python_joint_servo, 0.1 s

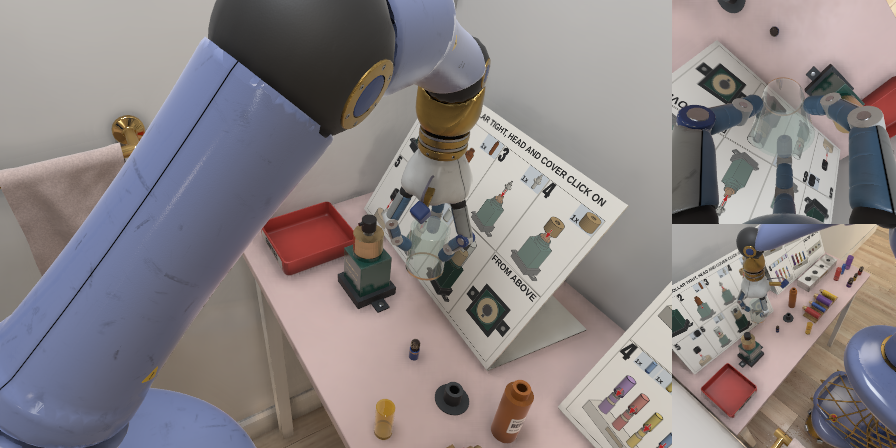R joints -7 40 32 84 -22 63 -64, 520 249 172, -1 0 -100, -31 95 0, 48, tips 0 -32 145, 26 15 145, -29 18 146. Torso joints 505. Base. Camera 223 -201 641, 26 72 -64, 94 -34 -1
arm.servo_j([-0.131, 0.693, 0.556, 1.474, -0.388, 1.092, -1.122])
arm.gripper.move(0.048)
arm.move_thumb(0.000, -0.032, 0.145)
arm.move_index(0.026, 0.015, 0.145)
arm.move_middle(-0.029, 0.018, 0.146)
torso.move(0.505)
base.move(0.000, 0.000, 0.000)

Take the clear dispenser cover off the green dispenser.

arm.servo_j([-0.146, 0.752, 0.524, 1.528, -0.424, 0.978, -1.095])
arm.gripper.move(0.033)
arm.move_thumb(0.000, -0.006, 0.134)
arm.move_index(-0.004, -0.002, 0.128)
arm.move_middle(0.004, -0.004, 0.127)
